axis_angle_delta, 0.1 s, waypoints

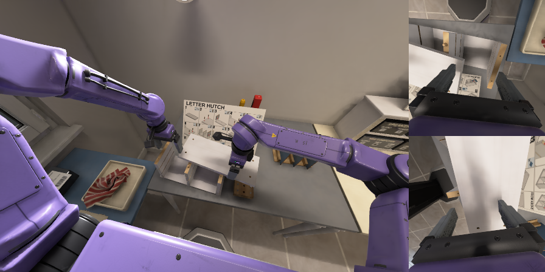R 405 -42 202, 1 4 -100, 100 -10 1, 94. L 428 236 211, -1 -13 -99, 9 99 -13, 93. Base. Head 12 50. Camera 125 17 696, 63 13 -77, 21 -98 0

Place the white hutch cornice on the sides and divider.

right position: 0.7 -5.3 -0.1; rotation: -0.28 0.41 0.87 1.3; gripper: 9.4
left position: 1.8 -3.8 0.3; rotation: 0.02 0.14 0.99 0.7
base: 0.0 0.0 0.0
head: -1.0 -0.5
